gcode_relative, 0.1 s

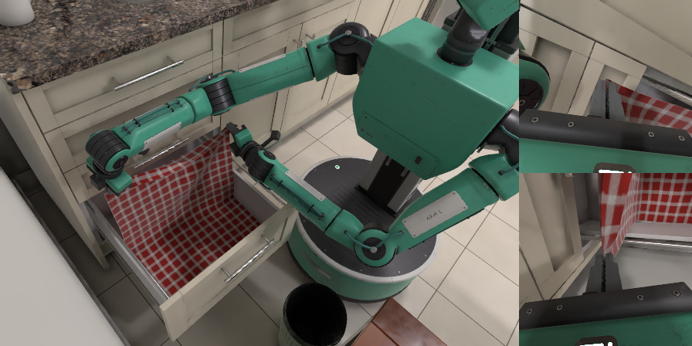R 735 -473 553, 3 -29 -96, -15 94 -29, 2. L 324 -443 565, -26 -96 -12, -23 18 -96, 2. Camera 911 163 1353, -51 -40 -76, -71 70 11

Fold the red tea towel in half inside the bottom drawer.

T1 G91 G1 X0.0 Y0.1 Z-11.5 A0.0 B0.0 C0.0 S0.0
T2 G91 G1 X0.5 Y0.0 Z-11.2 A0.0 B0.0 C0.0 S0.0
